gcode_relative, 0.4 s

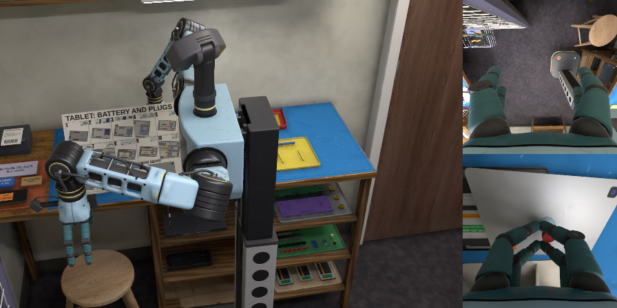R 182 -611 904, -1 0 -100, -100 -3 1, 0, tips 19 -6 130, 19 5 130, -19 5 131, -19 -4 131. L 388 408 1290, 0 0 -100, 0 -100 0, 112, tips 19 66 131, 19 -66 131, -19 -66 131, -19 66 131. Base. Camera 207 1409 2227, -13 -80 -59, -99 16 1

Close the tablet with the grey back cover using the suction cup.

T1 G91 G1 X-7.8 Y-0.9 Z3.0 A0.0 B0.0 C0.0 S55.7
T1 M100 (thumb) 0.0 -30.2 3.6
T1 M100 (index) 0.0 35.4 4.7
T1 M100 (middle) 0.0 37.7 5.1
T1 M100 (ring) 0.0 -38.0 4.9
T2 G91 G1 X-0.4 Y0.1 Z0.1
